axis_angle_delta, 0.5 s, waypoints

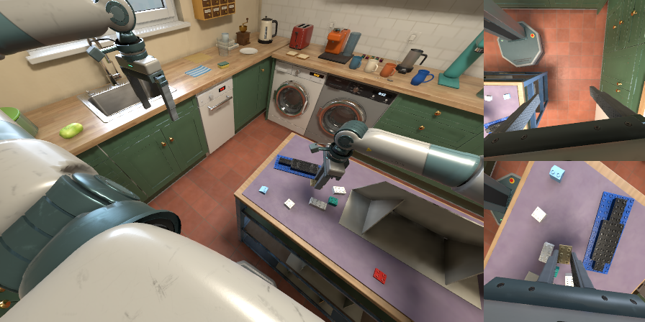R 587 -51 954, -1 0 -100, 97 26 -1, 31. L 400 543 1204, 0 0 -100, 0 100 0, 128. Base. Camera 121 41 1532, 54 32 -78, 51 -86 0

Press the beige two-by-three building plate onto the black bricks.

right position: 11.9 -0.4 -1.4; rotation: -0.06 -0.13 -0.99 4.3; gripper: 0.1
left position: 0.0 0.1 0.0
base: 0.0 0.0 0.0
